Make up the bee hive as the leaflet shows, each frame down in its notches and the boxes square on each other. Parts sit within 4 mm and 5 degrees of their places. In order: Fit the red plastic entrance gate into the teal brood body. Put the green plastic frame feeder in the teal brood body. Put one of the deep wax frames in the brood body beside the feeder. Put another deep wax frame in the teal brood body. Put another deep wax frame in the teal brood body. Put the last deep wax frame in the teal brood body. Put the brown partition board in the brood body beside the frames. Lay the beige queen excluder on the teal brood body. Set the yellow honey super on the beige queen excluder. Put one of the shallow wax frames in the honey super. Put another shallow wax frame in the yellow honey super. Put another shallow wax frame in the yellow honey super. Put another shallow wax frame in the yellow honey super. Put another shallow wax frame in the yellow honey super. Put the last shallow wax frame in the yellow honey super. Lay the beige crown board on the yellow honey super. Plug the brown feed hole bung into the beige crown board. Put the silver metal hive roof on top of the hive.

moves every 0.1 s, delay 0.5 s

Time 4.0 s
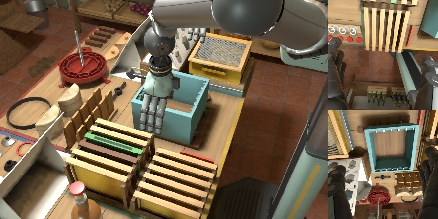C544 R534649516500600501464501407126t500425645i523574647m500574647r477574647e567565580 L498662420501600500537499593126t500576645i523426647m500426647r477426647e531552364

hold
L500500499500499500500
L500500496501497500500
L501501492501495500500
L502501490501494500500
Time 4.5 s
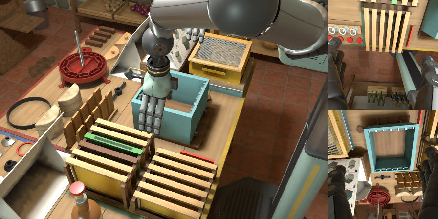C544 R534649516500600501464501407126t500425645i523574647m500574647r477574647e567565580 L498662420501600500537499593126t500576645i523426647m500426647r477426647e531552364

L503502489502492501500e507505490
L504504487503491500500e510507487
L504505486503490500500e510511485
L505507487503488499500e510514484
L507510488504488498500e511517482
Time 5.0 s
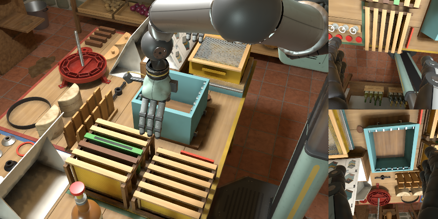C544 R534649516500600501464501407126t500425645i523574647m500574647r477574647e567565580 L497663417501600502531498595126t500576645i523426647m500426647r477426647e533555360

L509512489505487498500e512521482
L511514492505487497500e511524482
L514518497506487496500
L516521502507487496500e510532484
L517522508507488495500e508536485
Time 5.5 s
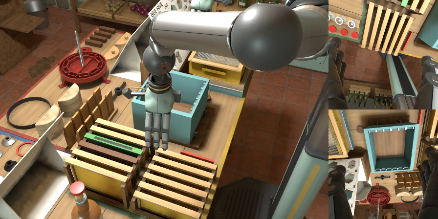C544 R534649516500600501464501407126t500425645i523574647m500574647r477574647e567565580 L499667409502600509510491599126t500576645i523426647m500426647r477426647e540562351

L519523515507490494500e503540490
L521524521508491493500e502543493
L522524529508493492500e498547495
L523522536508495492500e493549501
L525520541508496491500e490549507
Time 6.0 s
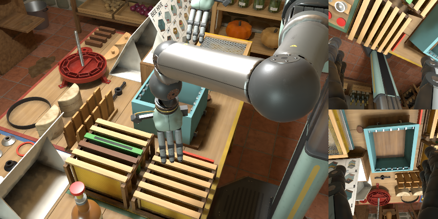C544 R534649516500600501464501407126t500425645i523574647m500574647r477574647e567565581 L506677410506597522485479596126t500576645i523426647m500426647r477426647e547579341

L526517548508499492500e486548513
L528516552507502492500e480545519
L530512553505504492500e475540525
L530508553504505493500e472534530
L533506551502507494500e470530534
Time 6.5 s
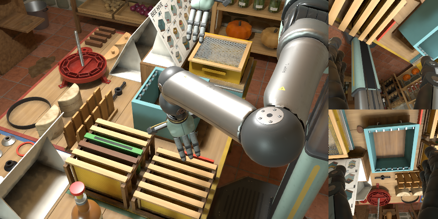C544 R534649516500600501464501407126t500425645i523574647m500574647r477574647e567565581 L519691429518590539468468589126t500576645i523426647m500426647r477426647e545603340

L533504546501509495500e469523538
L534502541499511497500e467517542
L531502534497512499500e467510544
L530502528496513501500e467503546
L527503521495513503500e469496547
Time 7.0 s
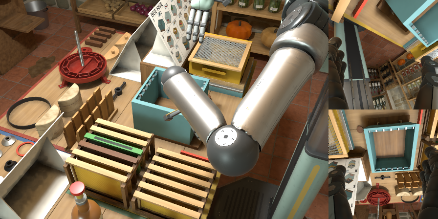C544 R534649516500600501464501407126t500425645i523574647m500574647r477574647e567565580 L536697458535583543473465590126t500576645i523426647m500426647r477426647e531624354

L523504513493513504500e471491547
L518506507492513506500e473486548
L512507501491512508500e476481547
L506507496491512509500e480478545
L500507492491511510500e484475542
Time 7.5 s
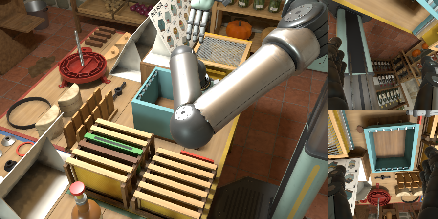C544 R534649516500600501464501407126t500425645i523574647m500574647r477574647e567565580 L551699472542586530492471595126t500576645i523426647m500426647r477426647e514628379

L495507488490510511500e487474541
L490506486490509512500e490474538
L486504485491507512500e493473533
L483502485492506512500e495472529
L481501484492506511500e498474528
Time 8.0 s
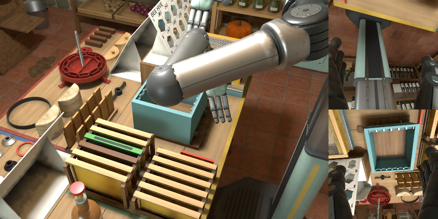C544 R534649517500600501464501407126t500425645i523574647m500574647r477574647e567565580 L555703471533594506518488598126t500576645i523426647m500426647r477426647e502617403

L479500485492506511500e499475526
L479499487493505510500e500477522
L481498488494503509500e502482519
L484496489495503508500e502484515
L486496491496502507500e502488512
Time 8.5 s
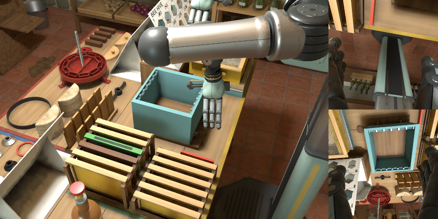C544 R534649517500600501464501407126t500425645i523574647m500574647r477574647e567565580 L546706462511598486532510594126t500576645i523426647m500426647r477426647e498603421

L490497493497502505500e502492509
L493498495498501504500e501494506
L498499497e501496504
Le500500500
L501499500
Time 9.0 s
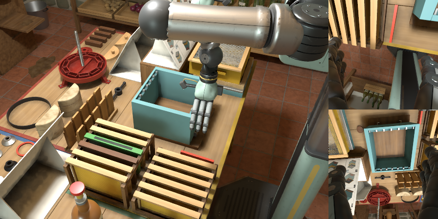C544 R534649517500600501464501407126t500425645i523574647m500574647r477574647e567565580 L535705456494597476535525590126t500576645i523426647m500426647r477426647e499593431

hold
hold
hold
hold
L502499500
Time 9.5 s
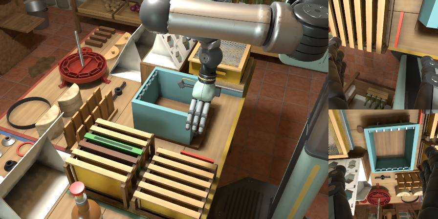C544 R534649517500600501464501407126t500425645i523574647m500574647r477574647e567565580 L533704455490596474535528589126t500576645i523426647m500426647r477426647e499591432

hold
L502499499
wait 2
R504505505501492500500t500501500i500499500m500499500r500499500e505492502 L501502500t500499500i500501500m500501500r500501500
R507511513501481501500t500504500i500496500m500496500r500496500e513483504 L501504500t500495500i500505500m500505500r500505500
R512517522501469501500t500507500i500492500m500492500r500492500e520477506 L501505500t500492500i500508500m500508500r500508500
R516523530502459501500t500508500i500496500m500496500r500496500e521487513 L502505500t500490500i500510500m500510500r500510500
R517526534502454502500t500503500i500496500m500496500r500496500e519504520 L502504500500501501500t500490500i500510500m500510500r500510500
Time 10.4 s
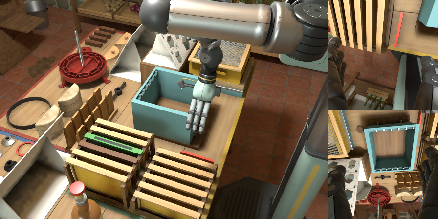C544 R534649517500600501464501407126t500425645i523574647m500574647r477574647e567565580 L533704455490596474535528589126t500576645i523426647m500426647r477426647e499591432

R517528535502452502500t500502500i500496500m500496500r500496500e520513525 L501504500t500492500i500510500m500510500r500510500
R517529536503451501500t500502500e521518527 L500506500t500493500i500510500m500510500r500510500
R517528536503451502500t500503499e525524529 L500508499t500494500i500511500m500511500r500511500
R517528536502451502500t500502500 L500509499t500493500i500511500m500511500r500511500
R517527534502453503500t500499499 L501509499501500500500t500493500i500511500m500511500r500511500
